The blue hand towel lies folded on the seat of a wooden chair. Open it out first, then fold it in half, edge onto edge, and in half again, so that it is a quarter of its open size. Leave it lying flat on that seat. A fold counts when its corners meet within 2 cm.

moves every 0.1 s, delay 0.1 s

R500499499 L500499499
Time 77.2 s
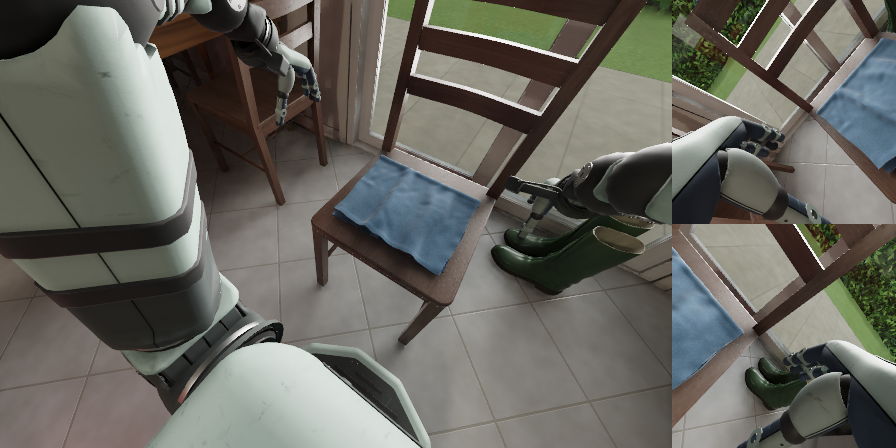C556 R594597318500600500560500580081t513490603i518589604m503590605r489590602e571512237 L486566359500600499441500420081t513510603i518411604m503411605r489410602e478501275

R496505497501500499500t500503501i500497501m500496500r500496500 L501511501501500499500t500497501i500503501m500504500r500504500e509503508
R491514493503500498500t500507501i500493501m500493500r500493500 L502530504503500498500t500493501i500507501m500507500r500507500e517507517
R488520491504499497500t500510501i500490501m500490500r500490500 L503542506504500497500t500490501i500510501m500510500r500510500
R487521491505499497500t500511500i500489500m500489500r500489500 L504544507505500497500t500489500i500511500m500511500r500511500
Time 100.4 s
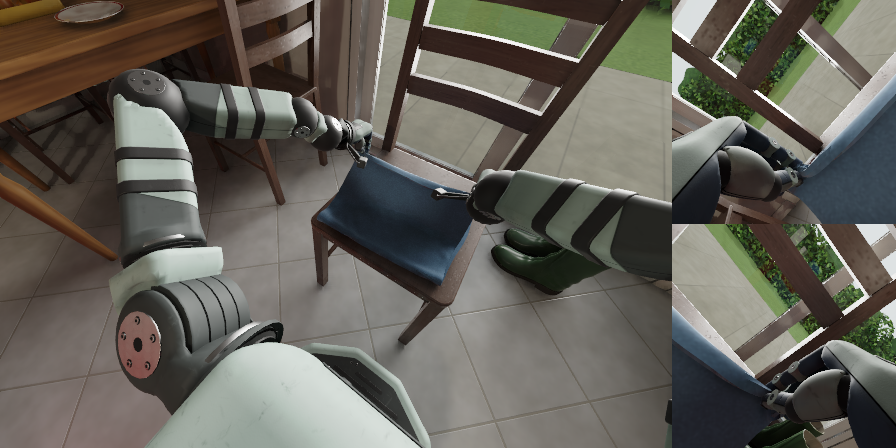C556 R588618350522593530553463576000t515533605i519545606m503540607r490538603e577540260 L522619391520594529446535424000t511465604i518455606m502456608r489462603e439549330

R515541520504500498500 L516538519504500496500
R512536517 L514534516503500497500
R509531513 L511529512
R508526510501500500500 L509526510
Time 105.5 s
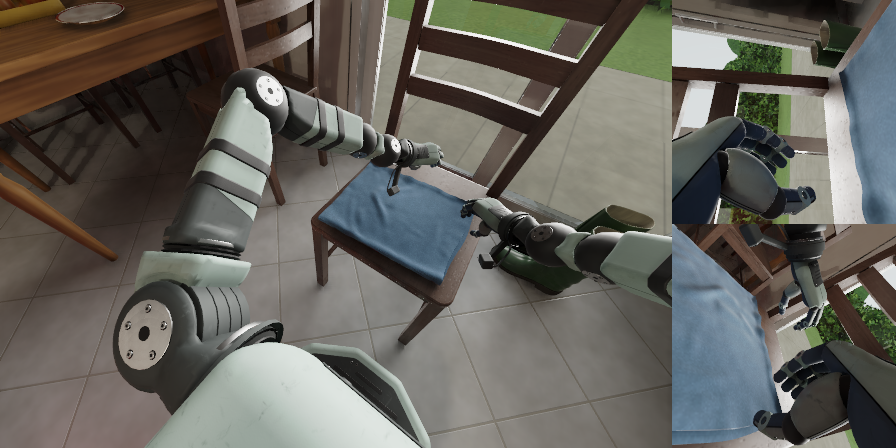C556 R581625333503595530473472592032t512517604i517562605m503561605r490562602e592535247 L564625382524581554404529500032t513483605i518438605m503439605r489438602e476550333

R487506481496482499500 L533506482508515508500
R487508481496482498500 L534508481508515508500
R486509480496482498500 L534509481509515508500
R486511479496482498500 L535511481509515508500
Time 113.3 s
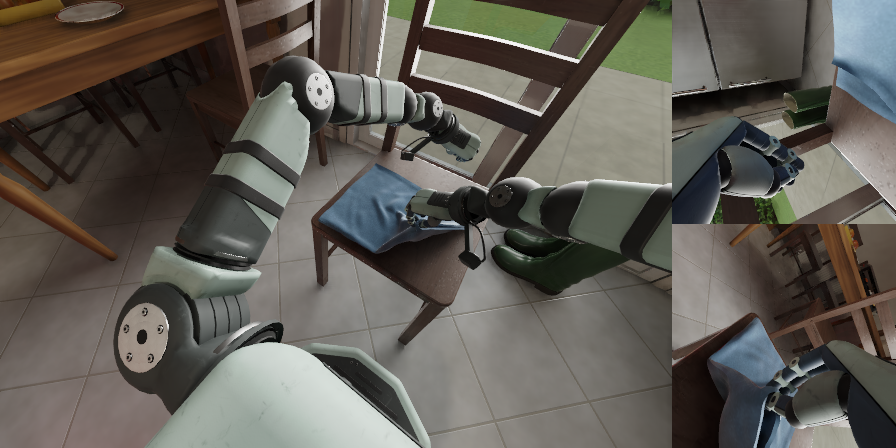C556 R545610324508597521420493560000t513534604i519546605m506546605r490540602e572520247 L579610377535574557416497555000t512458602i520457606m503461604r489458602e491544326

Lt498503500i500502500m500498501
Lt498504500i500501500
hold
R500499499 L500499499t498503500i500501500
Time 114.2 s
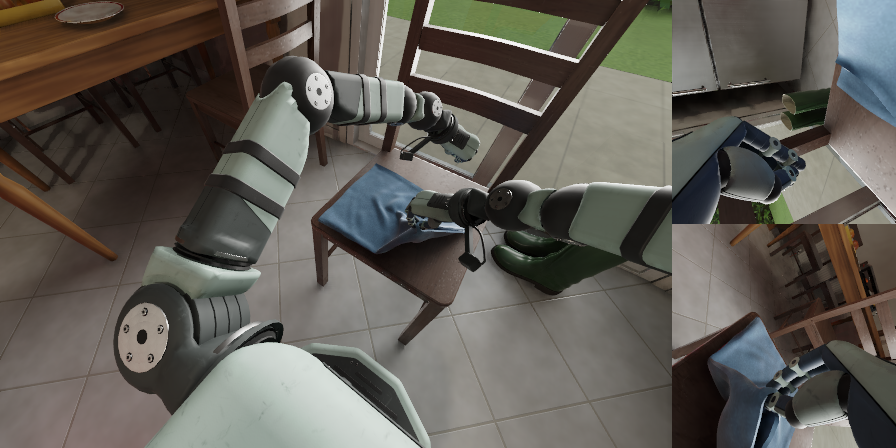C556 R548612323506598520421493560000t513534604i519546605m506546605r490540602e573521247 L580611375533576555417497555000t512459600i521457606m503460604r489457602e492544325

R524529482498499505500 L510515478495499505500t499519501i500485501m500487500r501488499
R520530485498499504500 L509516478494499504500i497491499m501489500r501492499
R517530487498500504500 L508516479494500504500t501503501i498494499r500495500
R515532489499500504500 L508518479495500504500t501500501i498495499m501497500r500497500
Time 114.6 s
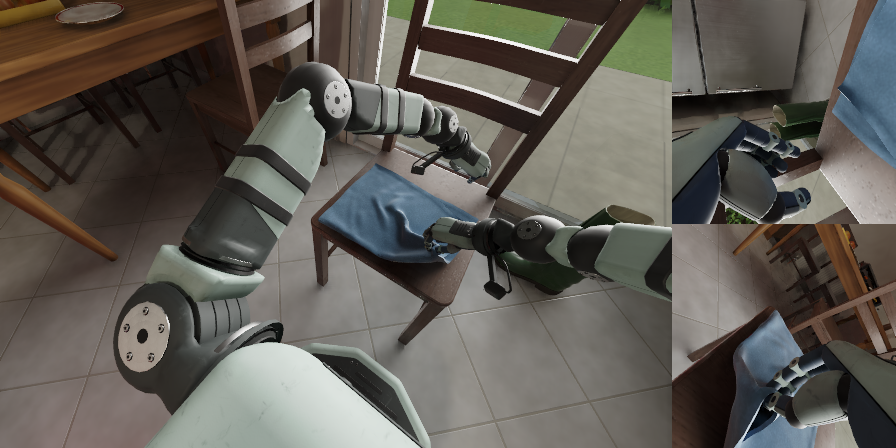C556 R557625315498599517421488560000t513534604i519546605m506546605r490540602e584528248 L584618366527582550416495555030t510484602i522440609m502442606r490441602e497545323

R512529491499500503500 L507516482496500503500t501499501i498499498
R506517495 L504509489t501499501i498502498
R501504498 L500502497499499500500t501499501
L499499499t501500501
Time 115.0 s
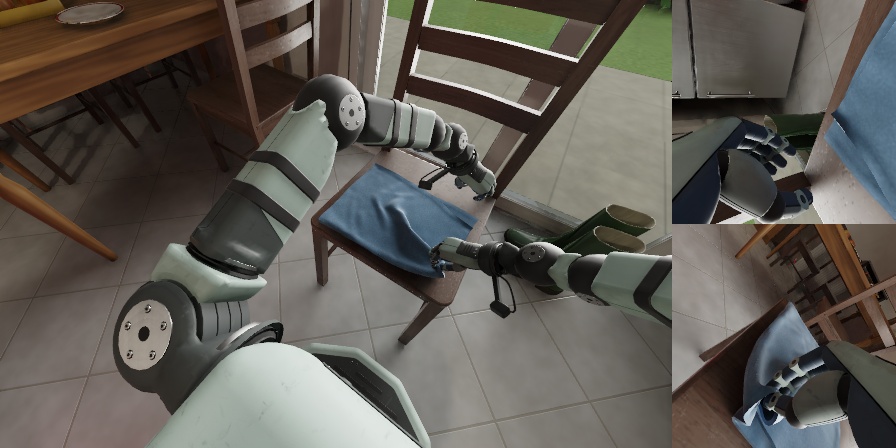C556 R562636312494599515421486560000t513534604i519546605m506547605r490540602e590537249 L587625359524586545417494555033t511484603i519437607m503439606r490438602e500547322

L499499499500500500500
Lt502499500i499501499
Lt501499500
R499499499502500498500 L500499498498495501500e501503501
R499500499505500496500 L501499496495488503500
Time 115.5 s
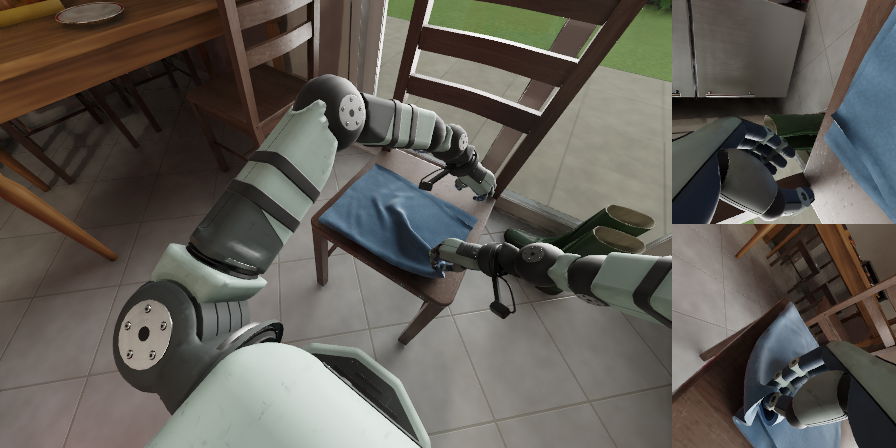C556 R562636312494599516421486560000t513534604i519546605m506546605r490540602e590536249 L587625358523587544416495554031t512483604i518439605m503439606r490438602e500547322

R499500498507501495500 L501501494493484504500
R499500498507501495500 L502502494493483503500
R499500498506501495500m498487494 L502503494493483503500
R499500498506501496500 L502504494492483503500
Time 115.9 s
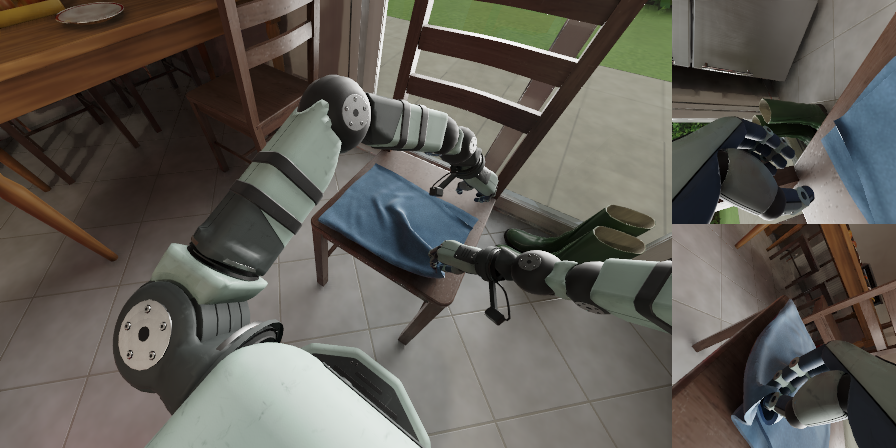C556 R562636311502597525421486560000t513534604i519546605m506547605r490540602e589535249 L587626356509592539406495534031t512483604i518439605m503439606r490438602e503547320

R500500497506501496500t506534479 L502505493492482502500
R500500497505501496500i497478489r500499500 L501506494492482501500
R499500498505501496500 L502507493492483500500
R499500499505501496500t506534479 L502508494492484500500
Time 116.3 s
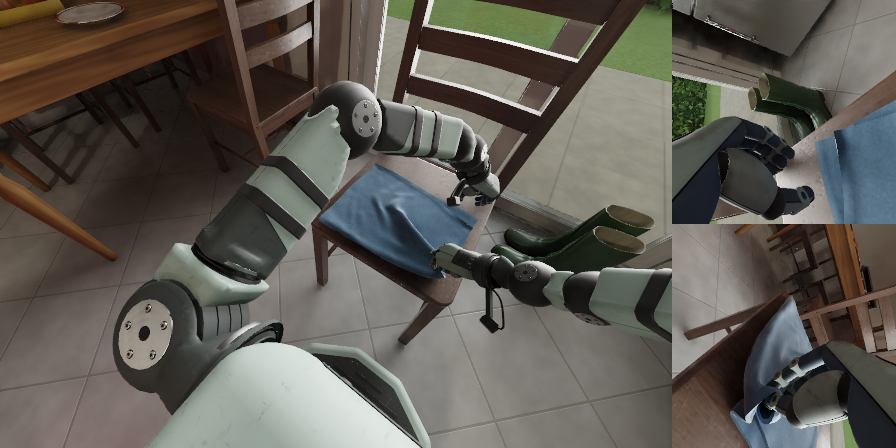C556 R562636311507595532421486560000t512535603i519546605m501544605r490540602e589534249 L588628354498596529401494511031t512483604i518439605m503439606r490438602e506548319

R499500499505501496500 L502511493491484500500
R499499499504501497500 L502513493491483499500
R499500498504501497500i497478488m504488494r500499500 L502514493491483498500
R499500498504500497500 L502515492491484498500
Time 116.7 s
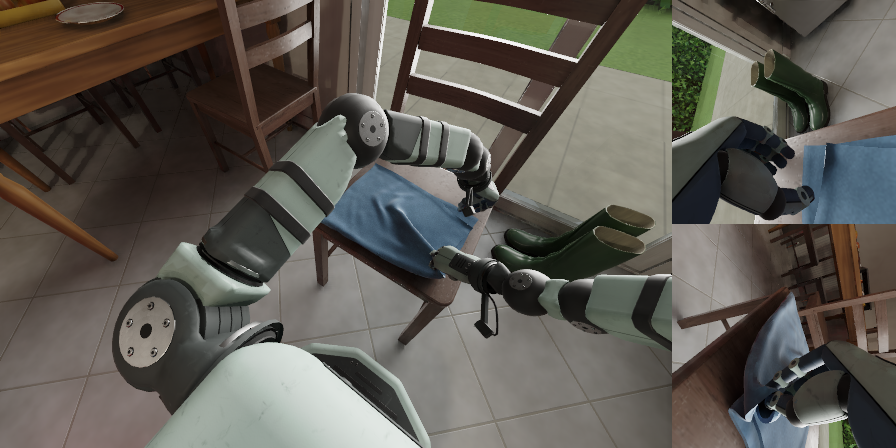C556 R562636311513592538421486560000t512535603i519545606m501545605r490539602e588534249 L589633351493599515401495487031t512483604i518439605m503439606r490438602e508551318

R500500499503500498500 L501511495494489499500
L500504498
L500500499500499500500
hold
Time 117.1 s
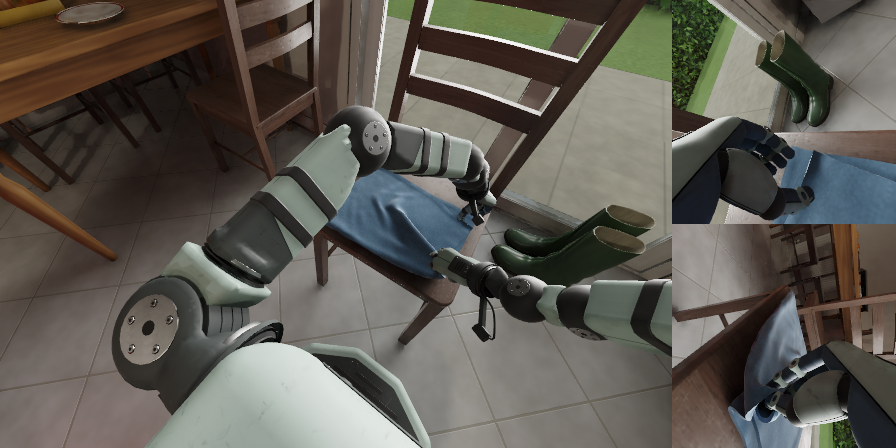C556 R562636311515590542421486560000t512535603i518545605m501544605r490538602e588534249 L589638348493600505404494472031t512483604i518439605m503439606r490438602e509555318

L499500500
L499507500
L499516499500500501500
L499518498
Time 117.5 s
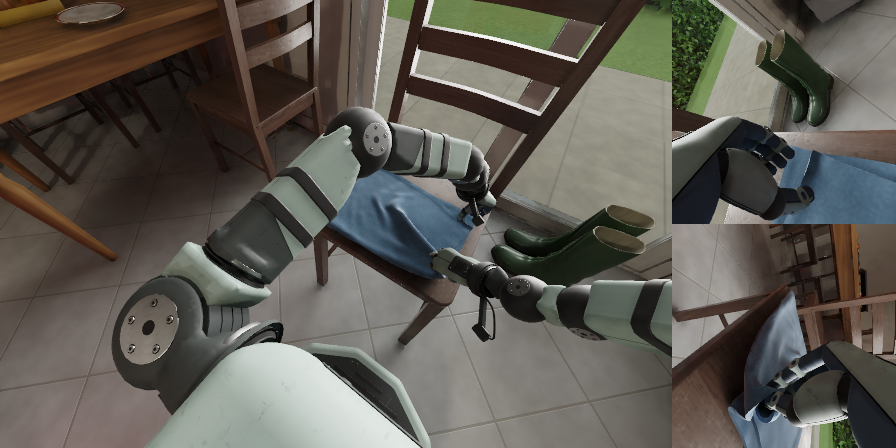C556 R563636311515590542421486560000t512535603i518545605m501544605r490538602e589534249 L590639348493600505404494471031t512483604i518439605m503439606r490438602e510556318

L499514499
L500507499
L500502499
hold
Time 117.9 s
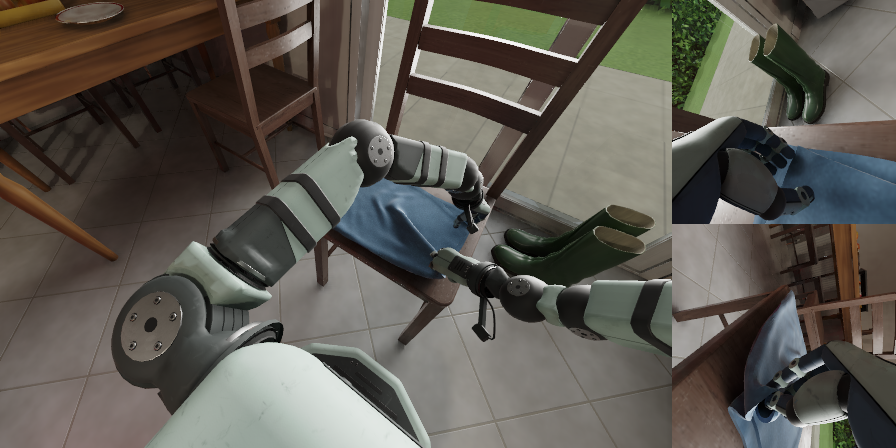C556 R562636311515590542421486560000t512535603i518545605m501544605r490538602e589534249 L589645348492600505404493471031t512483604i518439605m503439606r490438602e511560318

hold
L499500500500500499500t500498500i500501500m500503499r500502500
L499500500500500498500t500496500i500504500m500506499r500505500
L497500499t500496500
L496499498t500496500m500505500r500505500
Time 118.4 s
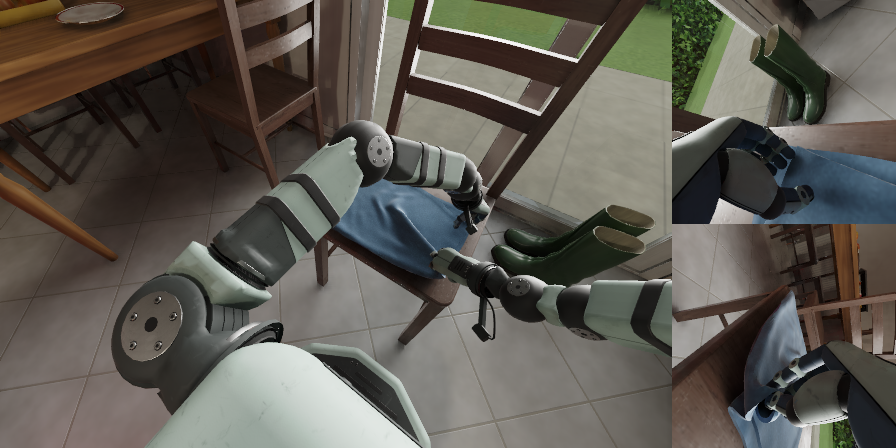C556 R562636311515590542421486560000t512535603i518545605m501544605r490538602e589534249 L589646348493600505404495471028t512481604i518440605m503441605r490440602e511560319

L496498499501500498500t500496500i500504500m500504500r500505500e494502506
L496499499502500496500m500504500r500505500
L495499499502500495500t500496500i500504500m500504500r500505500
L495497498502500494500i500504500m500504500r500505500
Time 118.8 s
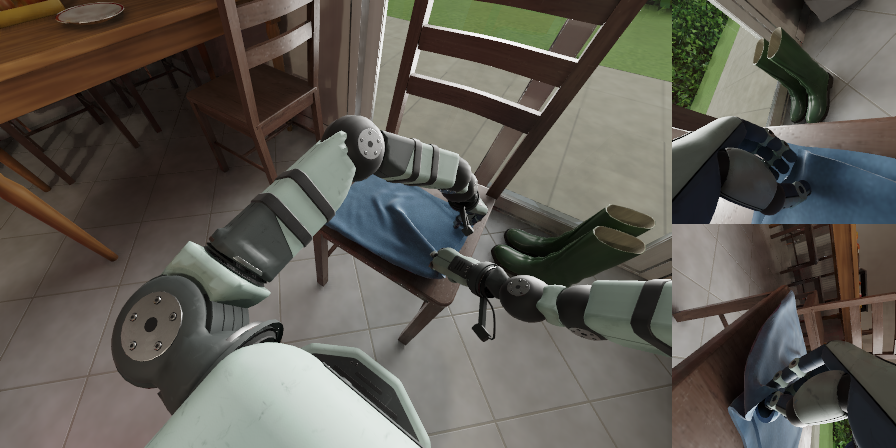C556 R563636311515590541421486560000t512535603i518545605m501544605r490538602e589534249 L588646348497600507404499471018t513476604i518445605m503447605r490447602e507559322

L495497498502500492500t500496500i500504500m500504500r500505500
L495497498503501490500t500496500i500504500m500505500r500505500
L495497498503500491500t500496500i500504500m500505500r500505500
L496498498502500494500t500496500i500504500m500505500r500505500
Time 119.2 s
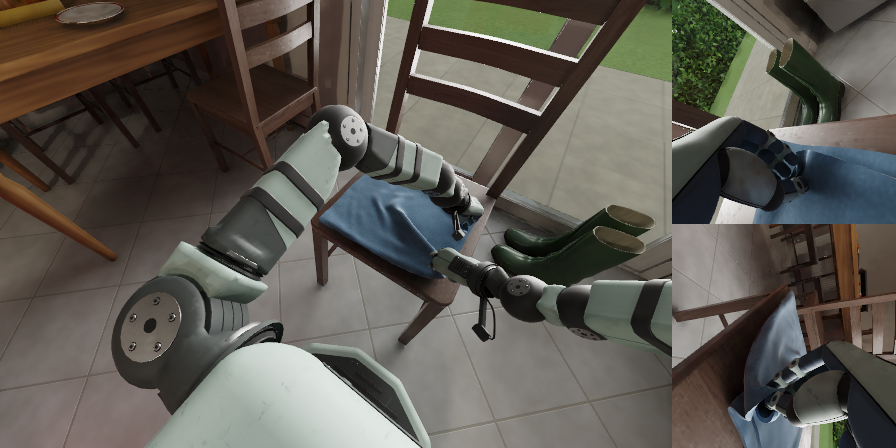C556 R563636311515590542421486560000t512535603i518545605m501544605r490538602e589534249 L586645347508599510405510472010t513473604i517449605m503451605r490452602e502558325

L497498499t500496500i500504500m500505500r500505500
Lt500496500i500504500m500505500r500505500
Lt500496500i500505500m500505500r500505500
L500498500t500496500i500505500m500505500
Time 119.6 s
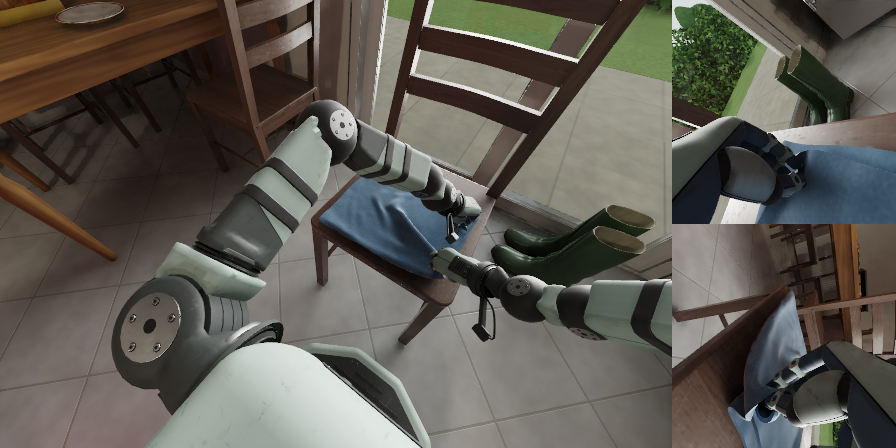C556 R563636311515590542421486560000t512535603i518545605m501544605r490538602e589534249 L585644347513598512405516472000t513468604i518454605m503457605r490458602e499557327

L502494502t500496500i500505500
L504489504501498501500t500495500i500505499
L507489507503495501500t500494500i500505499
L510493508506493502500i500502499m501499499r500499500
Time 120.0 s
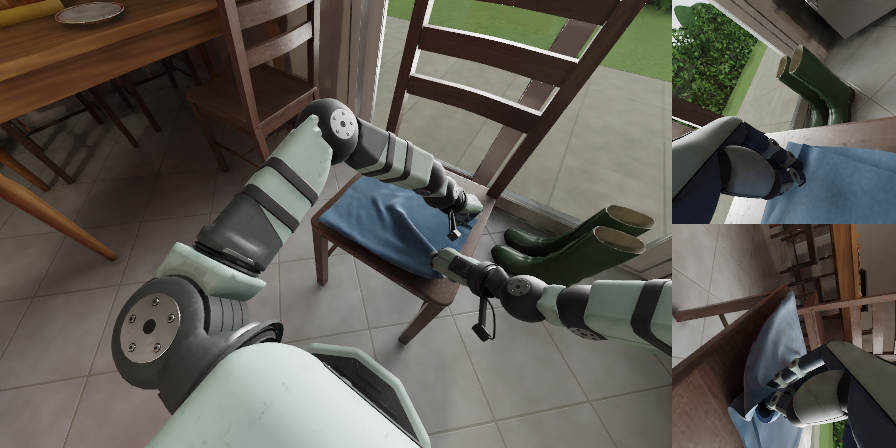C556 R563636311515590541421486560000t512535603i518545605m501544605r490538602e589534249 L586642348512599512406515471000t513466605i518458606m503461606r490461602e500556326

L511498509506492502500t500497499i500501500m501497500r500497500
L511502509506493502500
L510506509505494502500m500499500
L509508508504495502500t500497499
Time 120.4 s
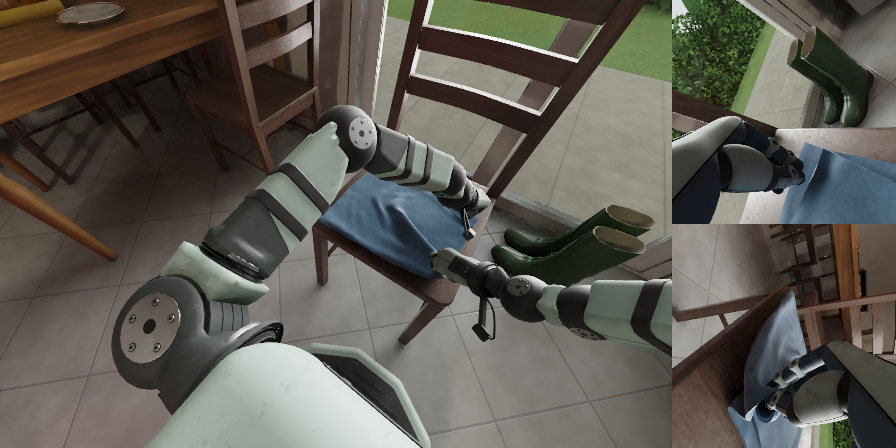C556 R563636311515590541421486560000t512535603i518545605m501544605r490538602e589534249 L592641353507597522409515462000t513465605i518456606m504458606r490459602e508558320

L505505504503497501500m500501499r500499500
L501501501
Lt500497499
Li499503499
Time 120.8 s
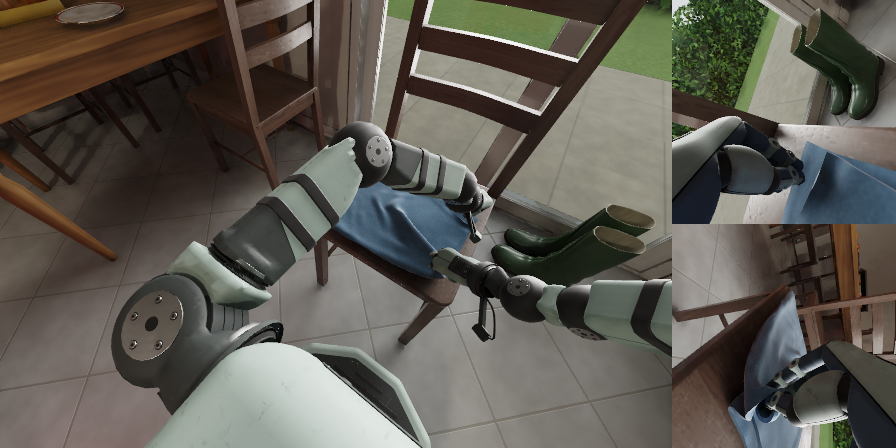C556 R562636311515590542421486560000t512535603i518545605m501544605r490538602e588534249 L593643355505597525410515459000t513465605i518456606m504458605r490458602e511560319

hold
hold
Lt500496499
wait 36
L499493499498500500500
L498487498496500500500t500500499i500499500m500497500r500497500
L495487496494501500500t500511500i500489501m500491500r499489501
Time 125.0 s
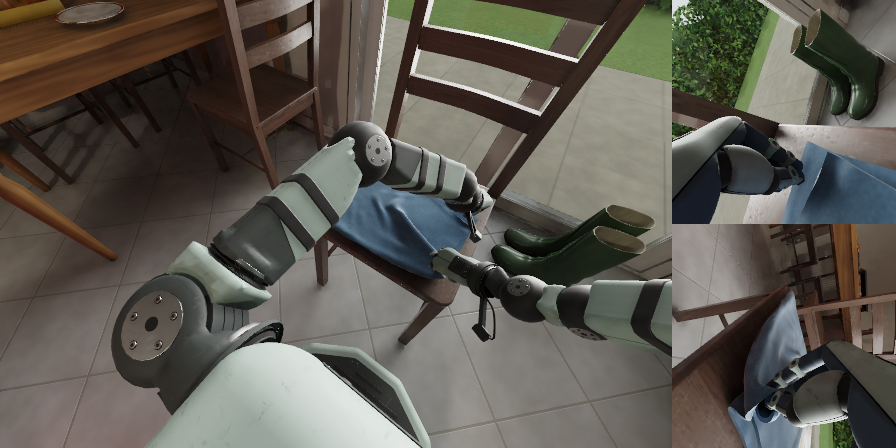C556 R562636311515590542421486560000t512535603i518545605m501544605r490538602e588534249 L593641355505597524410515458000t512464605i518456606m504458605r490458602e510559319

L492491493493501500500t500519500i501483501m500483501r500480500
L491494491493501500500t500521500i500482500m500482500r500484500
L491497490494501500500i500487499r501491499
L492501491496501499500t500507499m500491499r500493499
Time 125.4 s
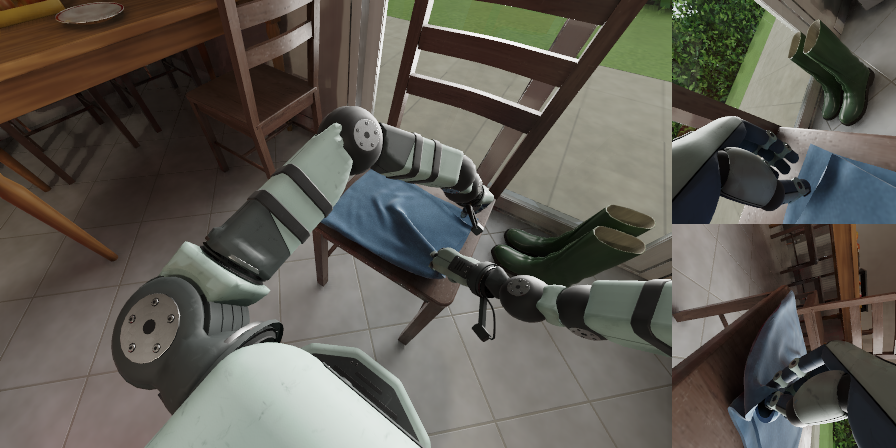C556 R563636311515590542421486560000t512535603i518545605m501544605r490538602e589534249 L591638352505599515410511458023t512479605i518442607m503444606r489442603e507556321

L494505493498500499500m500495500
L496510496r500496500
L498513498499500500500
L499512500
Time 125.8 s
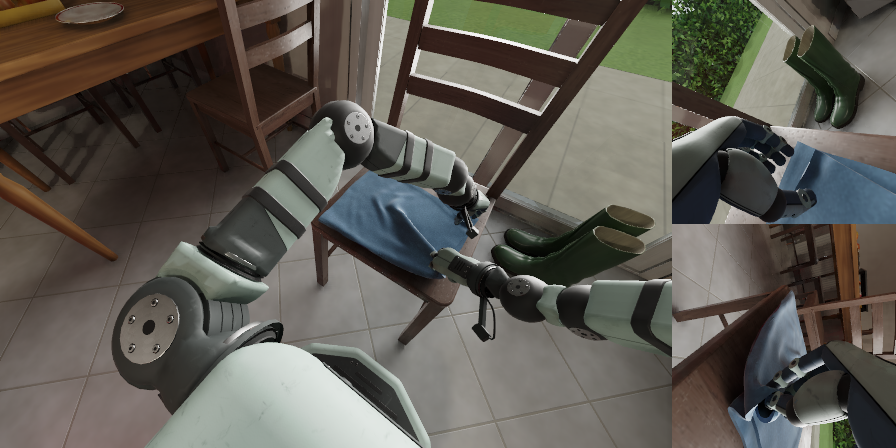C556 R563636311515590542421486560000t512535603i518545605m501544605r490538602e589534249 L588642349506599511410510458038t512486604i518436606m503435605r489435602e505557323

L499511499
L500509499
L500507499
L500504500
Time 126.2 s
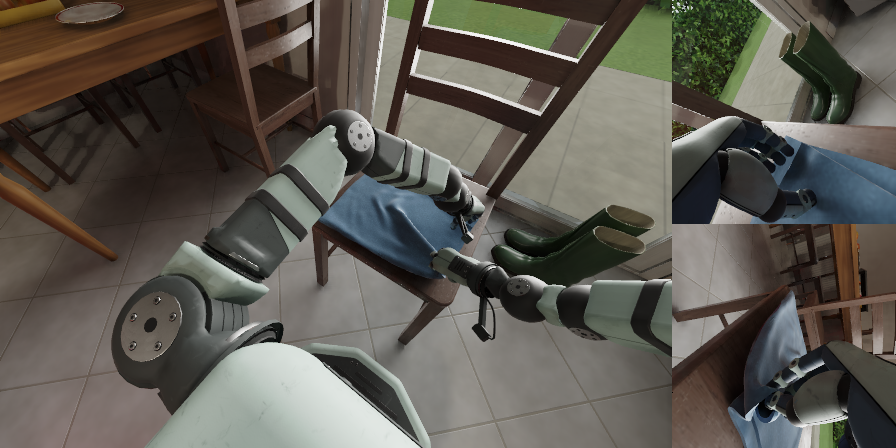C556 R563636311515590542421486560000t512535603i518545605m501544605r490538602e589534249 L588646349506599510410510458038t512486604i518436606m503435605r490435602e505559323

hold
hold
Lt501501501i500498500m500499500r500499500
L500500500t501505501i500495500m500495500r500495500
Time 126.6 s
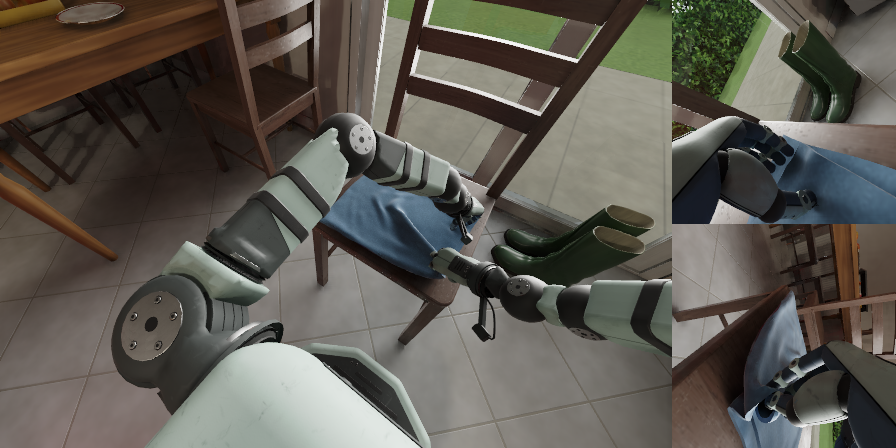C556 R563636311515590542421486560000t512535603i518545605m501544605r490538602e589534249 L588647349506599510410510458039t512487604i518436606m503435605r490435602e506560323

L502500500500500501500t501507500i500494500
L502500501499500503500t500507500r500496500
L502501501496500504500
L501501501494500503500t500505500m500499500
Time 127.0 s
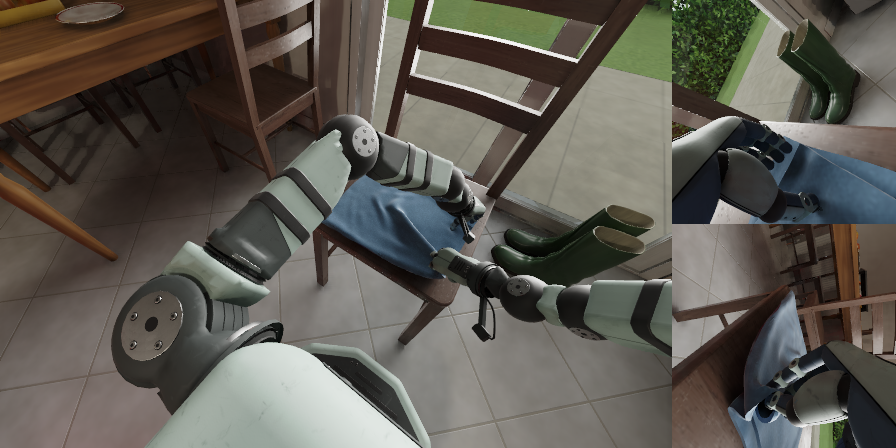C556 R563636311515590542421486560000t512535603i518545605m501544605r490538602e589534249 L589647349503600509409506458049t513491605i518430606m503430605r490430602e508561321

L500500500496500502500
hold
L500500499
Lt501500500
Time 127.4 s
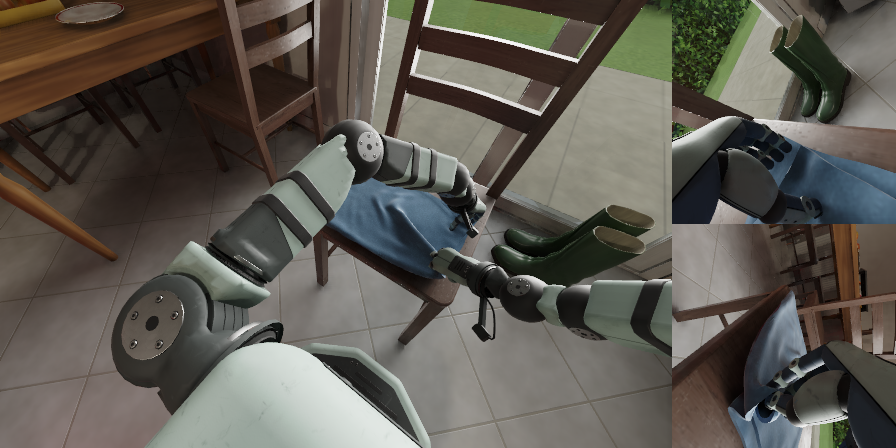C556 R562636311515590542421486560000t512535603i518545605m501544605r490538602e589534249 L589647349500600504409502458052t512494605i518430606m503430605r490430602e508561321

Lt501501500m500502500r500502500
L499499499501500499500t500496500i500503500m500505500r500505500
L498499499503500499500
L497499499t500496500i500504500m500505500r500505500
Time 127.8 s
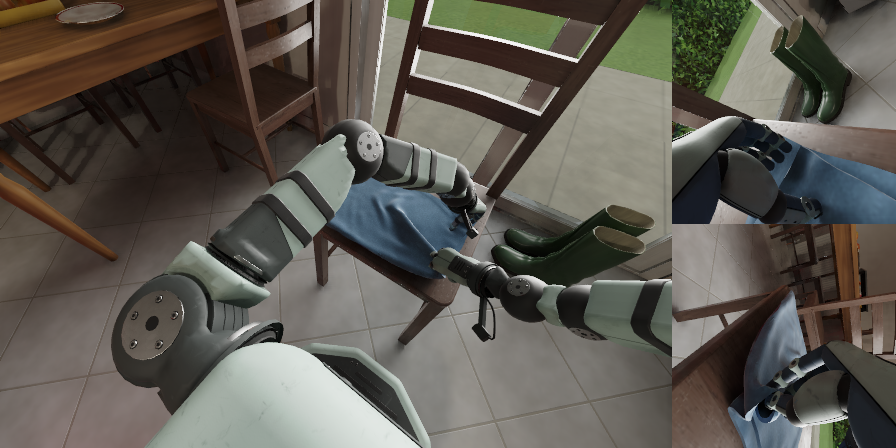C556 R563636311515590542421486560000t512535603i518545605m501544605r490538602e589534249 L589647349501600505409503458049t512493605i518431606m503433605r490433602e508561321

L497499498t500496500i500505500m500505500r500505500
L497499498500500499500t500496500i500505500m500505500r500505500
L496499498t500495500i500506500m500505500r500505500
L496500498501500499500t501495500i500507500m500505500r500505500
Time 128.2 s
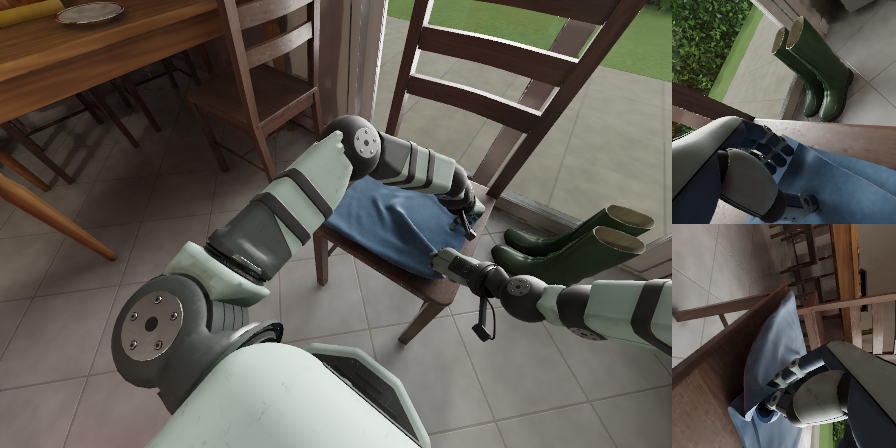C556 R563636311515590542421486560000t512535603i518545605m501544605r490538602e589534249 L588647349502600506409504458039t512489605i518436606m503438605r490438602e507560322

L496500499501500499500t501495500i500507500m500505500r500505500
L496499498t501495500i500507500m500505500r500505500
L496499498501500498500t500495500i500507500m500505500r500505500e495503505
L497500498501500497500t500495500i500507500m500505500r500505500
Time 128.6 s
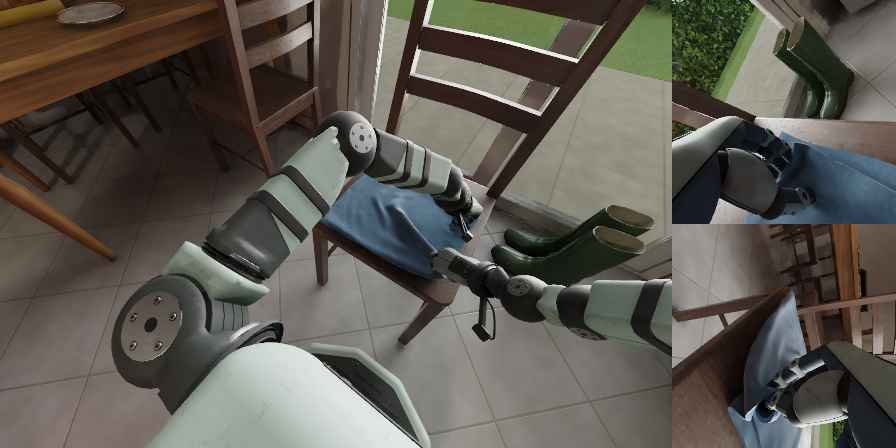C556 R563636311515590542421486560000t512535603i518545605m501544605r490538602e589534249 L587647348503600508409506458025t512482605i518445606m504445605r490445602e505559323

L496500498502500496500t500495500i500507500m500505500r500505500
L496499498503500495500t500495500i500507499m500505500r500505500
L496498498503500494500t500494500i500507499m500505500r500505500
L496499498502500495500t500494500i500507500m500506500r500505500
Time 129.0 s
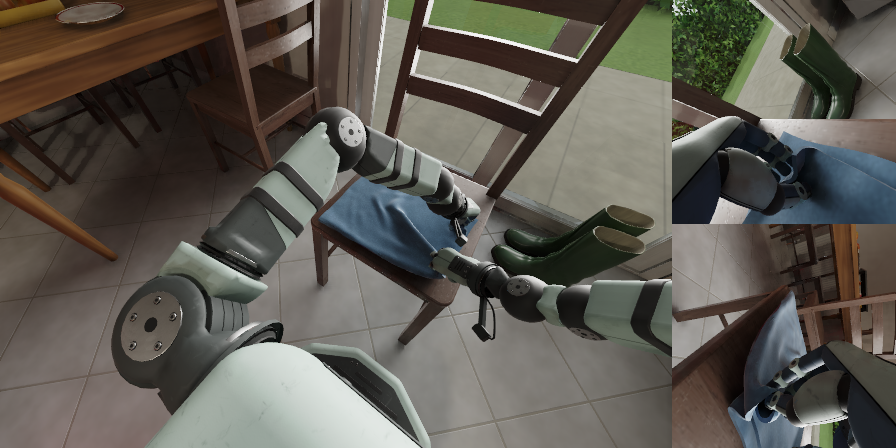C556 R563636311515590542421486560000t512535603i518545605m501544605r490538602e589534249 L586646348509599511410513458014t512478605i518452606m504450606r490450602e502559325

L496498498502500495500t500494500i500505500m500506500r500505500
L496498498502500496500t500494500i500505499m500506500r500505500
L496499498501500497500t500494499i500506498m500506499r500505500
L497499498500500499500t500493499m500506499r500506500
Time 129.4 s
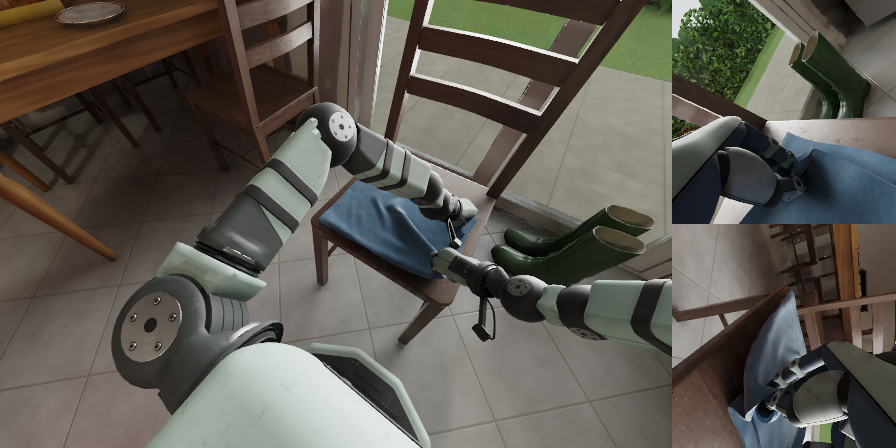C556 R563636311515590542421486560000t512535603i518545605m501544605r490538602e589534249 L584646347516598513411520459003t512472605i518457606m503456606r490456602e499558327

L497498499500500501500t500493499m500506499r500505500
L498498498499501502500t501490497i499505498m500504498
L500498499499500502500t503475490i497514494m501508495
L503495503t505463480i496521489m502512492
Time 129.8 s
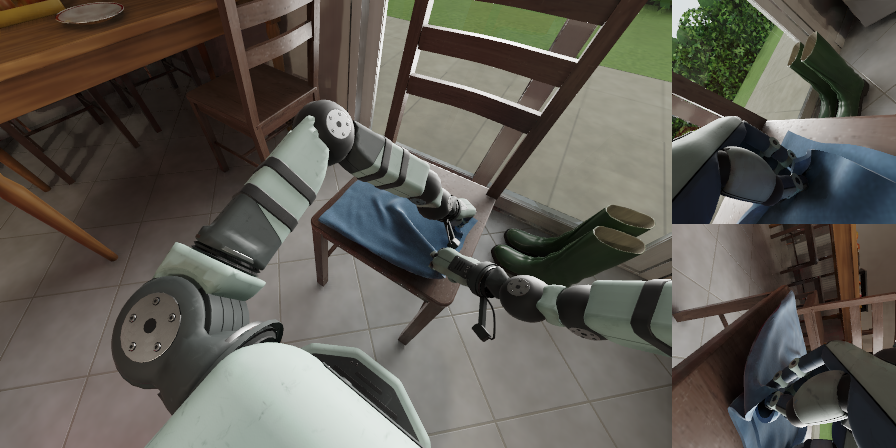C556 R563636311515590542421486560000t512535603i518545605m501544605r490538602e589534249 L583646347514598512411518459000t512471605i519458606m503458606r489461603e498558327

L506492506501499501500t506461477i496523487m502513492
L508492508503497501500i495523487
L510494508504494502500t506462477m502512493
L511498508504494502500i496524486
